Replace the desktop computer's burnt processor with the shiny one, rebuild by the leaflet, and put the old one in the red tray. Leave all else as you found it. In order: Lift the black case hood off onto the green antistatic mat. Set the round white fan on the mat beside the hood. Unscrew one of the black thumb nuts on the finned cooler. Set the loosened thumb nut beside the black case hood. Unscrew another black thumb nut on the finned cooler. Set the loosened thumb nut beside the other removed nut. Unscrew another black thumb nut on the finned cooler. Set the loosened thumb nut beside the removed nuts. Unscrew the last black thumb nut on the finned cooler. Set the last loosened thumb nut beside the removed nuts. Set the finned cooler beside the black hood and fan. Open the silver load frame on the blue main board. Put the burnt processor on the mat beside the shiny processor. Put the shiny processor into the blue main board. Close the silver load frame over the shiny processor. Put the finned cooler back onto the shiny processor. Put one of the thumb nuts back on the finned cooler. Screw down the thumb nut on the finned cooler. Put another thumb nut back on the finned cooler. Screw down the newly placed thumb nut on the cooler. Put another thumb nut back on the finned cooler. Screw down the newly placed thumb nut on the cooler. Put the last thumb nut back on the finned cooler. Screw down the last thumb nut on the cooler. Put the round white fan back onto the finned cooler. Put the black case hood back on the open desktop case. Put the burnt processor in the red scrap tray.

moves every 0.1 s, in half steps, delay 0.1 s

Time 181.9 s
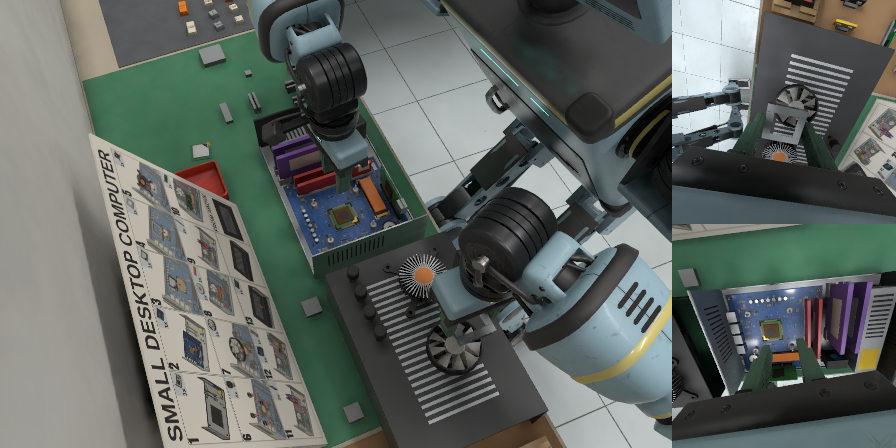C559 R496691379500600500456500590034e467620449 L537678319500600500407500463051e596642274

R508538483497516500500
hold
L500500500
R500500500
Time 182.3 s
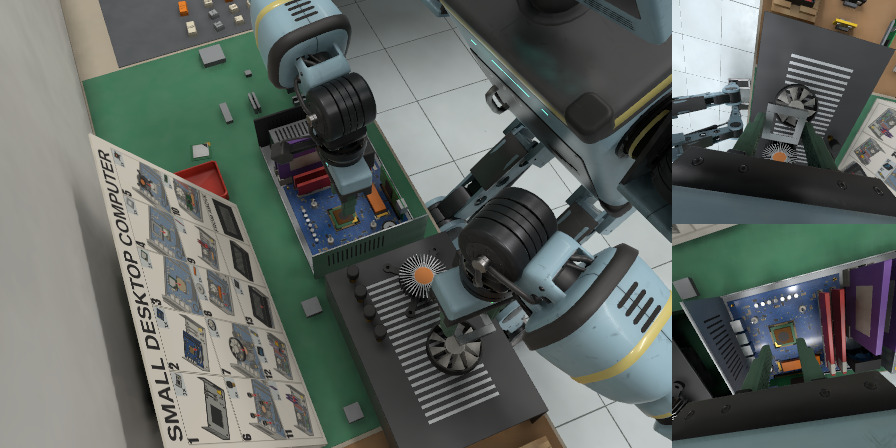C559 R497696377500600499462501593034e467622446 L537678319500600500407500463051e596642274

R500504500
R500526500
R501546501e499518486
R501550501
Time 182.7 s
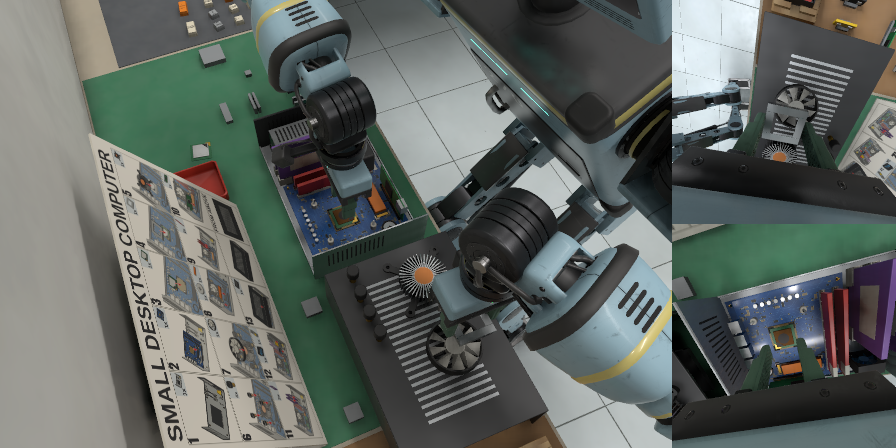C559 R497700377500600499462501593034e467623445 L537678319500600500407500463051e596642274

R500540500
R500522500
R500508500
R500500500
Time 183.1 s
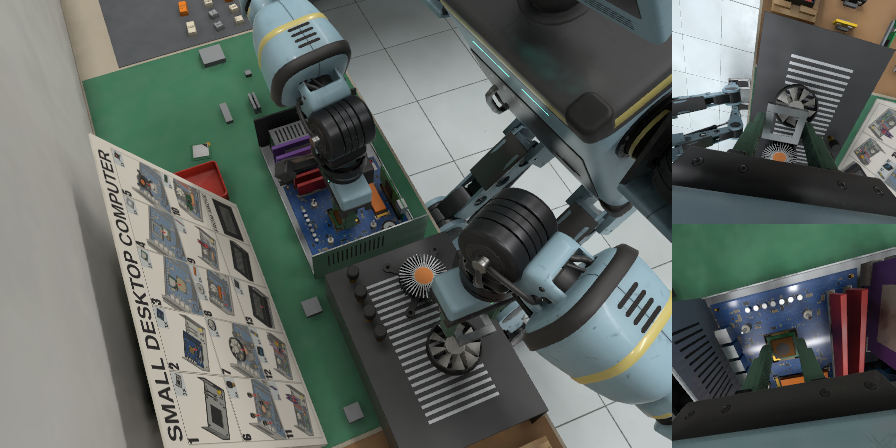C559 R497707377500600499462501593034e466627444 L537678319500600500407500463051e596642274

hold
hold
R500500500500500500488
hold
hold
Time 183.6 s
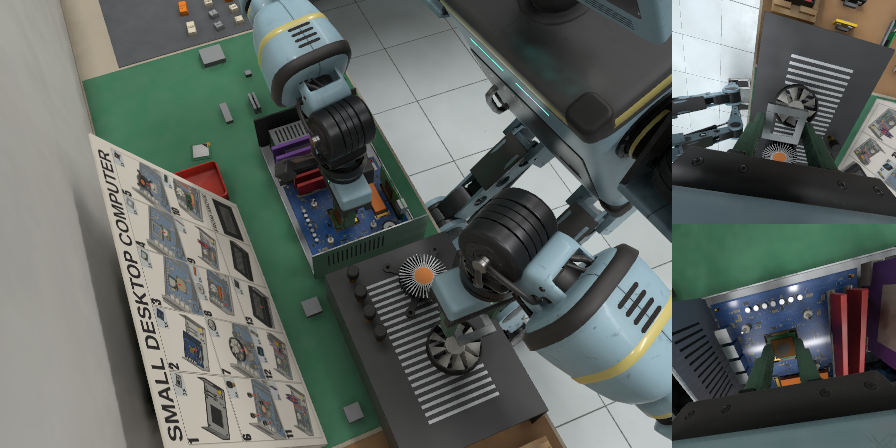C559 R497707377500600499462501593028e466627444 L537678319500600500407500463051e596642274

hold
R500484500500498500494
R499456501500492500500
R494428503500486500500
R493410505501478499500e508458521
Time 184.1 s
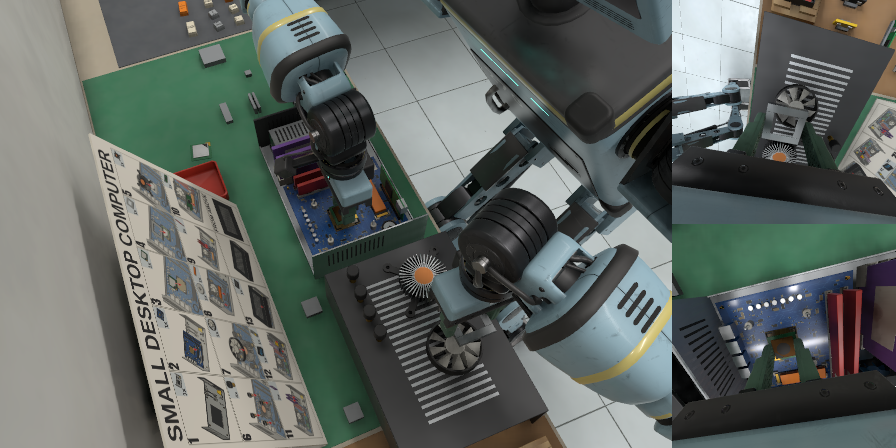C559 R497701377500600499458501591028e467623446 L537678319500600500407500463051e596642274

R474420517503474500500e505464534
R441456538501470501500e492490563
R416488554500468500500e484514580
R410500561500468500500e487518583
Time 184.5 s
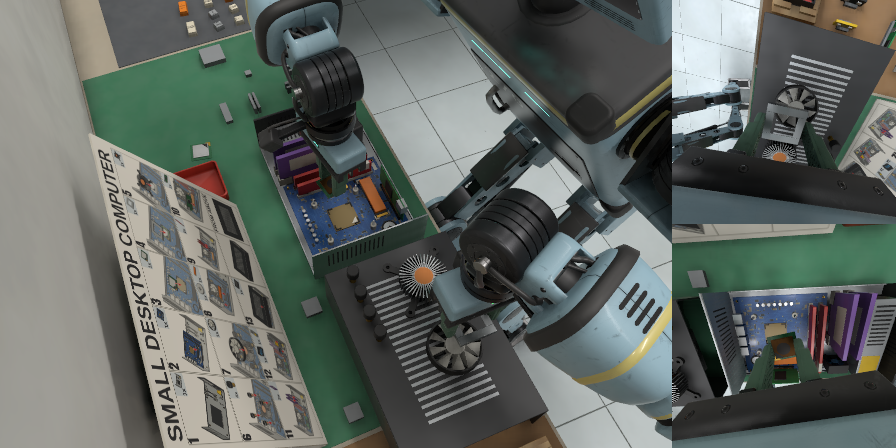C559 R488687383500600500441500581028e465620458 L537678319500600500407500463051e596642274

R413502561500470500500e493518580
R415500558500470500500e497518572
R414500560501468501500e499520567
R413500561501468501500e503516562
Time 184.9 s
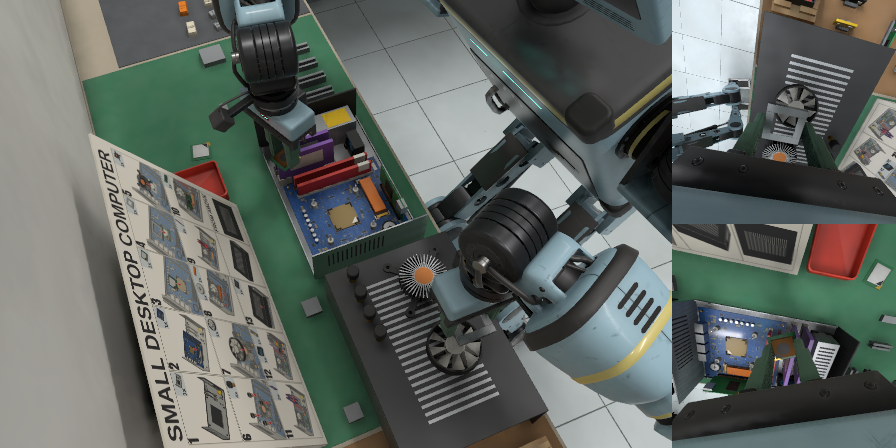C559 R469687396501600499424501565028e464624474 L537678319500600500407500463051e596642274

R413502561501468501500
R414500560500468500500
R418500558500470500500
R417500560500470500500e508512539
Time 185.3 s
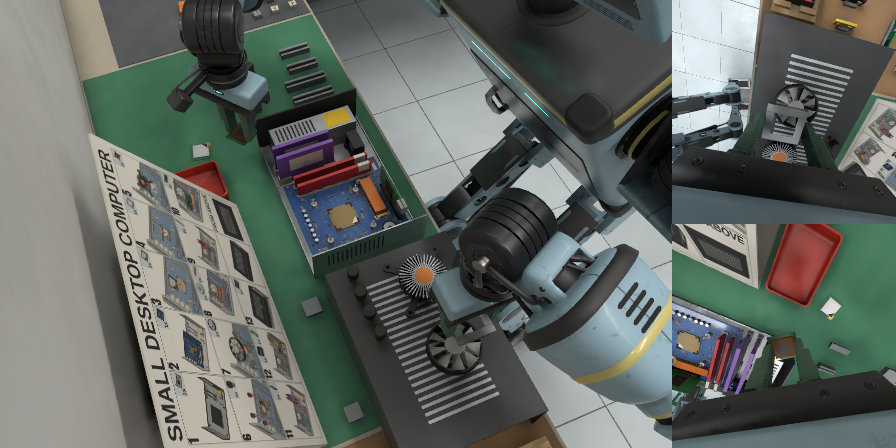C559 R451688409501600500411501545028e466629486 L537678319500600500407500463051e596642274

R414500560500468503500e507508531 Le501492501
R411500560500468503500e505508524
R412504558501468501500
R415508558500468500500
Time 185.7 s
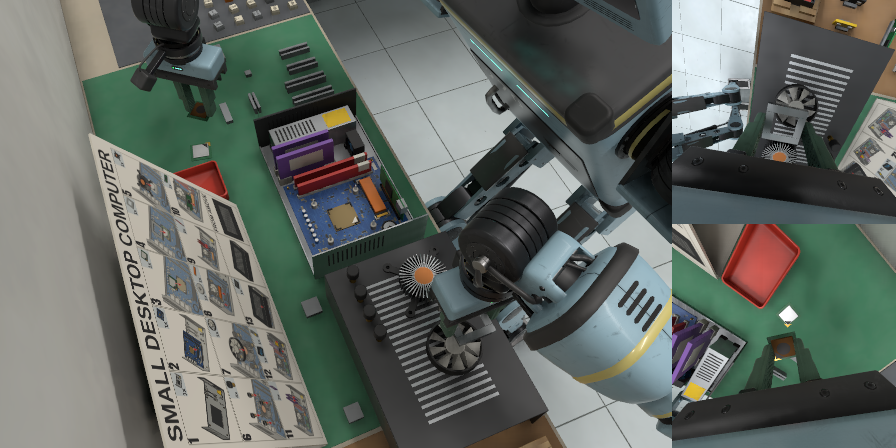C559 R432688422501600500403501524028e467631491 L537678319500600500407500463051e596641274

R436532544500468500500
R464570524501470501500
R488592508501474501500e494532497
R499586499499480501500e496526496
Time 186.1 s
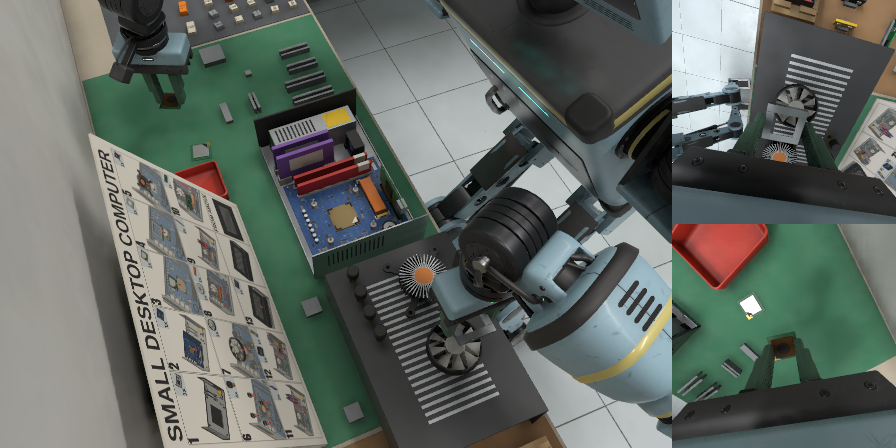C559 R421698430501600501400501501028e466637491 L537678319500600500407500463051e596641274

R501564499499486501500
R501540499
R500518500500498500500
R500506500
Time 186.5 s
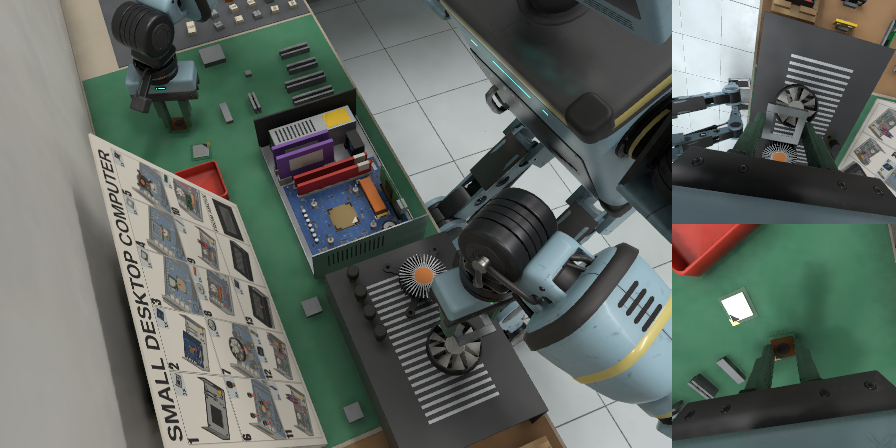C559 R421710429501600500400501493028e465641491 L537678319500600500407500463051e596641274

hold
hold
R500500500500500500515
hold
hold
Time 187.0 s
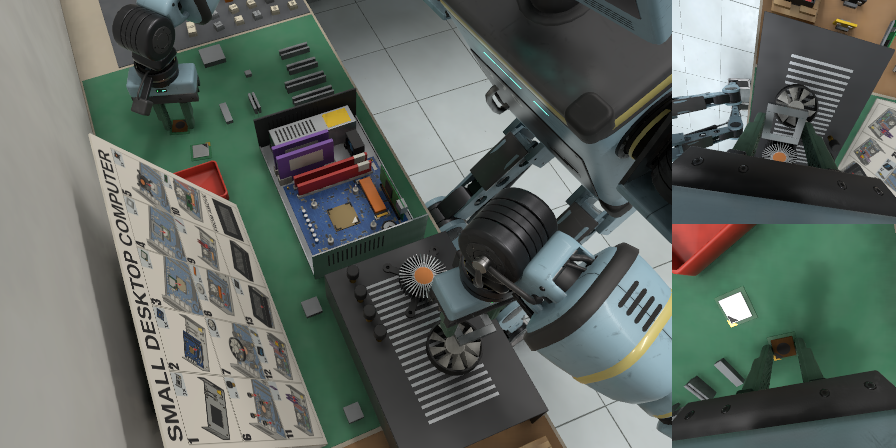C559 R421710429501600500400501493043e465641491 L537678319500600500407500463051e596641274

hold
R501486499500498500500
R503460497500496500500
R514448478500492500500
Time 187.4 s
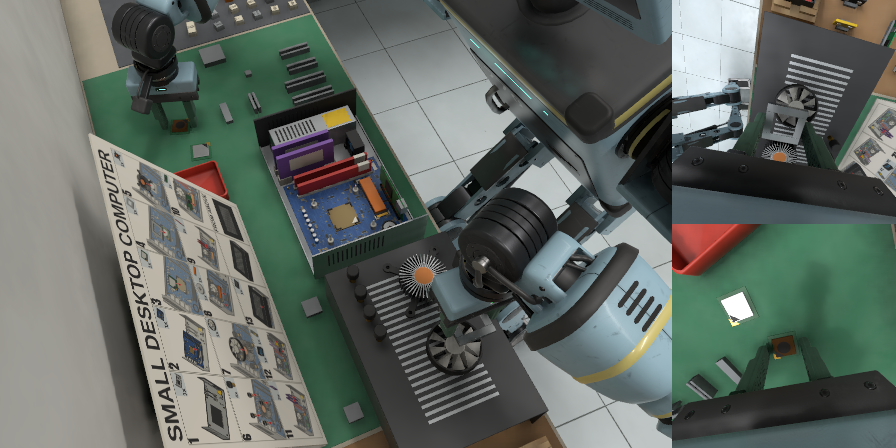C559 R421707429500600500400500491043e465639491 L537678319500600500407500463051e596641274

R536460449500488500500
R549478431500484500500e491484468
R547490432500486500500e494486462
R534496453500492500500
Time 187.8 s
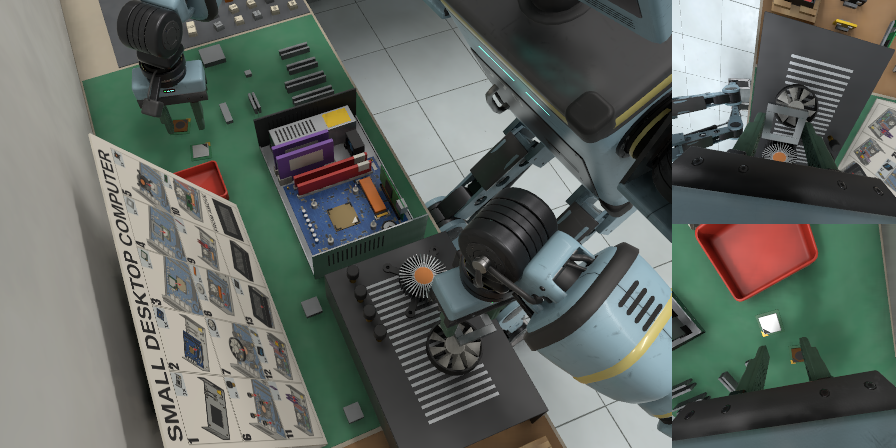C559 R430700417500600500402500481043e464636485 L537678319500600500407500463051e596640274

R517500481
hold
hold
hold
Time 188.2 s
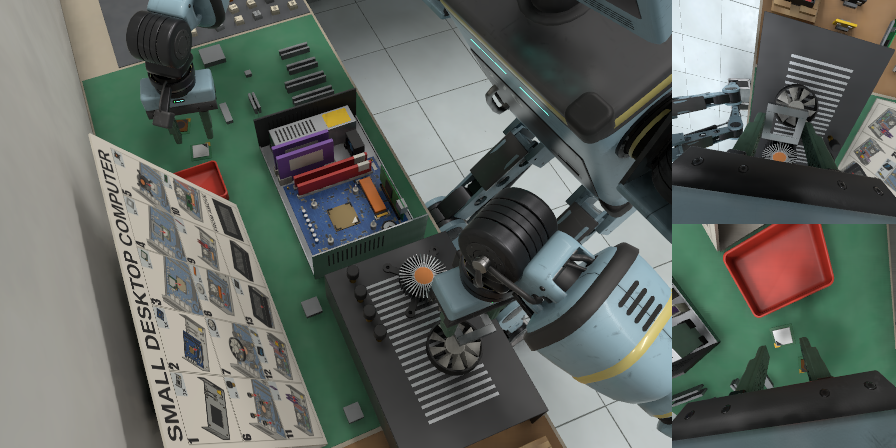C559 R432700414500600500402500480043e464636484 L537678319500600500407500463051e596641274

R500510500500498500491
R503522500
R503532500
R503534500
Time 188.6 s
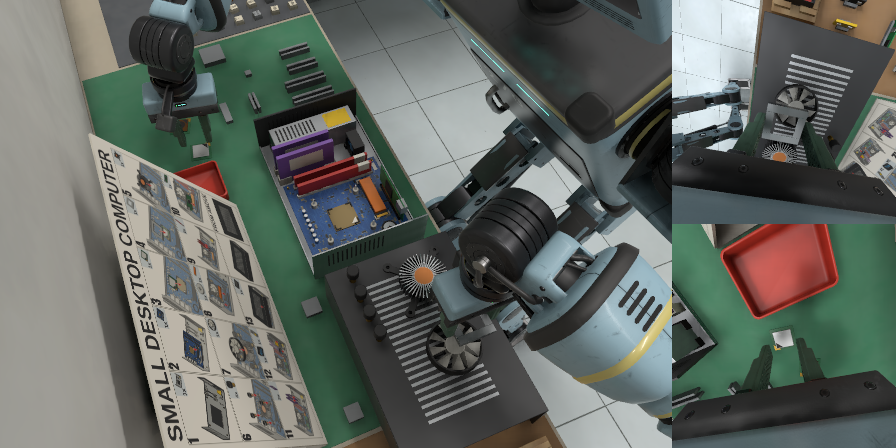C559 R432704414500600500402500479034e464638484 L537678319500600500407500463051e596641274

R501534501
R500532500
R499520501
R500506500
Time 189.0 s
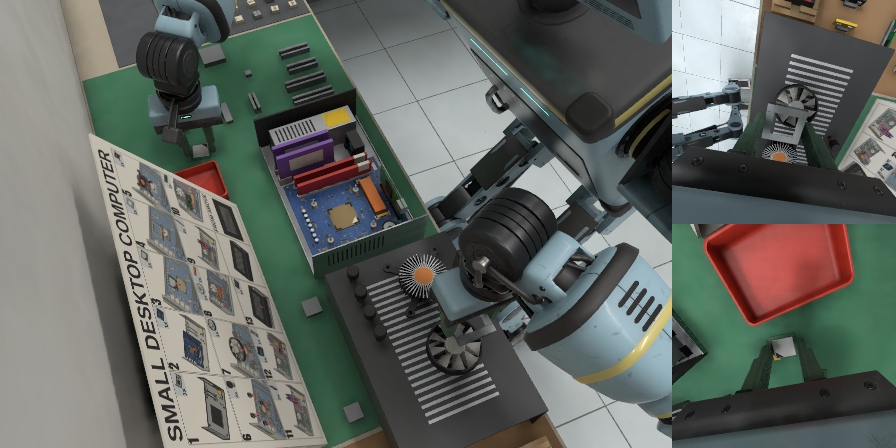C559 R432710414500600500402500479034e463640483 L537678319500600500407500463051e596641274

hold
hold
R500502500500500500487
hold
hold
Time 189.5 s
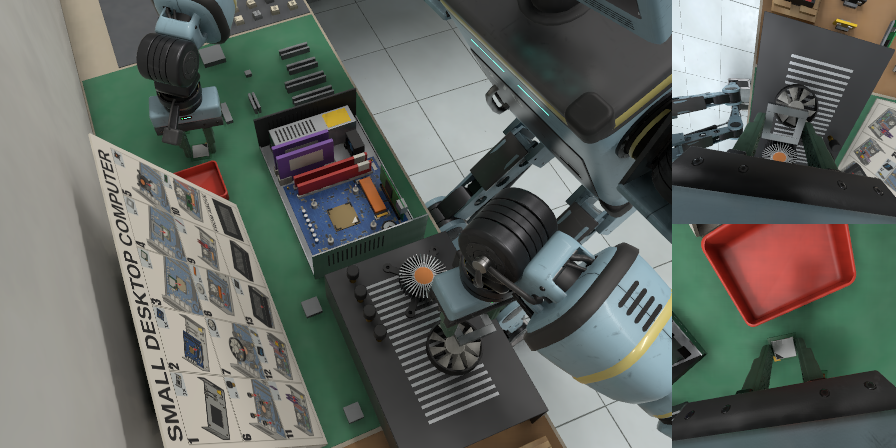C559 R432710414500600500402500479028e463640483 L537678319500600500407500463051e596641274

hold
R500486500500504500500
R497458500500510500500e501478501
R497428500500518500500e506464505
R497406500500526500500e506458503
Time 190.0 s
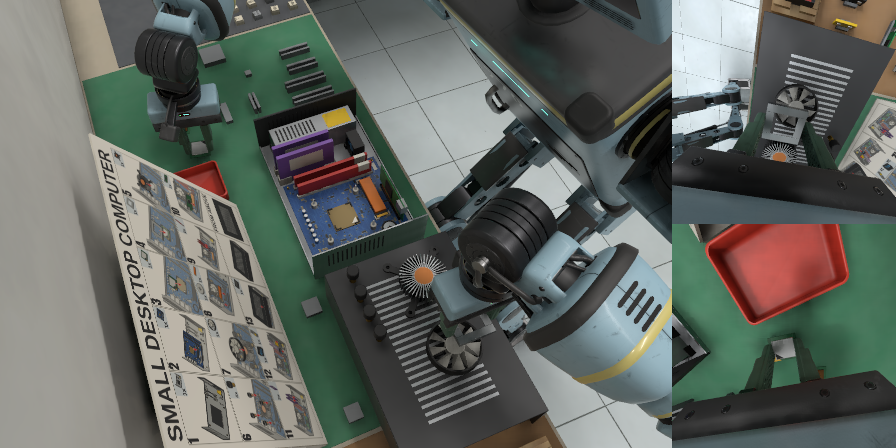C559 R432705414500600500401500484028e464636484 L537678319500600500407500463051e596641274

R512410492500532500500e506462500
R539434478500538500500e504468493
R565464464501540499500e502476489
R583482453501540499500e499480477
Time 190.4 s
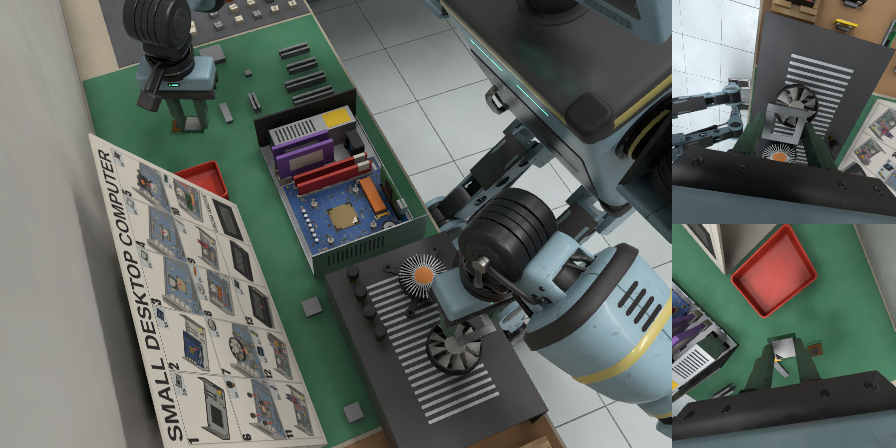C559 R437688411500600500400500510028e465629483 L537678319500600500407500463051e596641274

R591496447500540500500e497486470
R592502446500540500500e498482466
R592502446499540499500
R593502444499540499500
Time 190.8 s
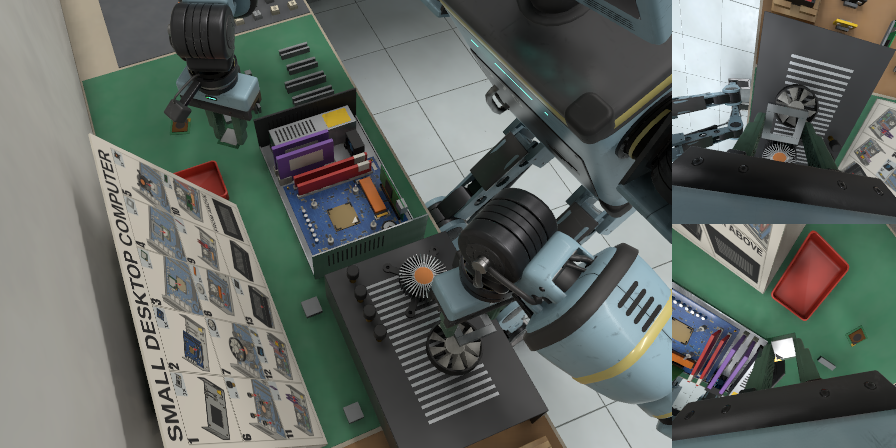C559 R456687400500600500408500538028e464626475 L537678319500600500407500463051e596641274

R594502447499540499500
R596500447499542499500e504476439
R592498449500540500500
R591498450501540499500
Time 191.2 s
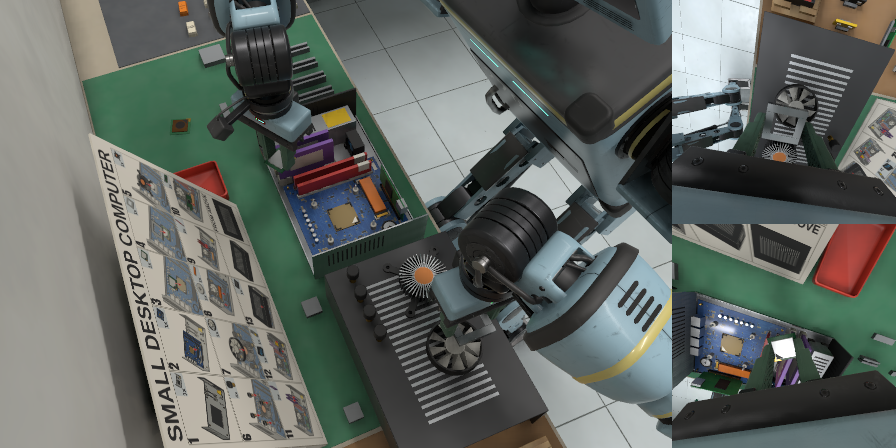C559 R477688389500600500423500564028e465621462 L537678319500600500407500463051e596641274

R588504450499540499500
R587512452499542499500
R566534463500540500500e512500436
R532568480500536500500e503518457
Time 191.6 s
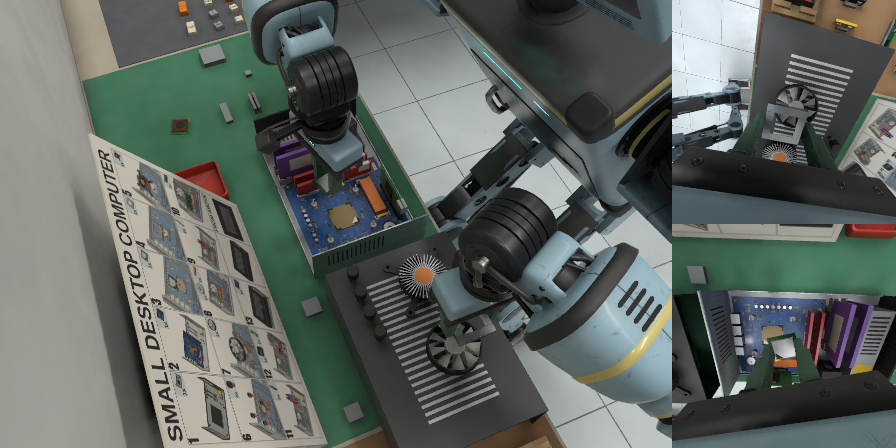C559 R493689380500600500443500582028e467619450 L537678319500600500407500463051e596641274

R504580496499528499500e496532478
R496564502499518499500
R496536502
R499516499500502500500
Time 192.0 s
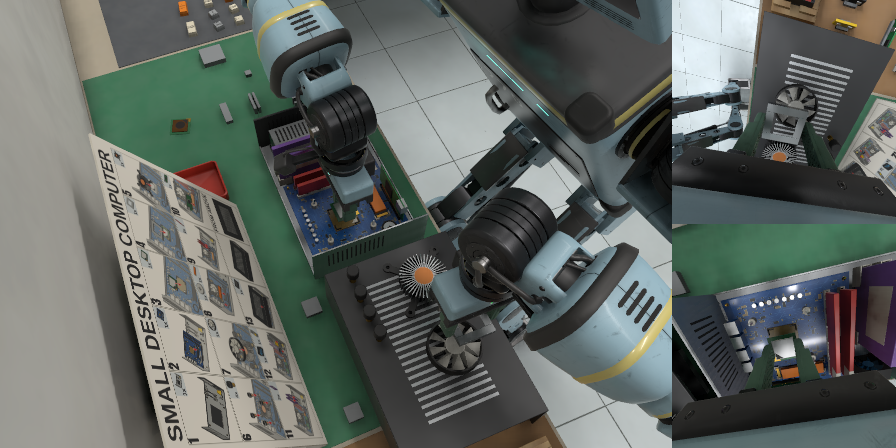C559 R497704377500600500462500592028e467625444 L537678319500600500407500463051e596641274

R500504500
hold
hold
R497504500
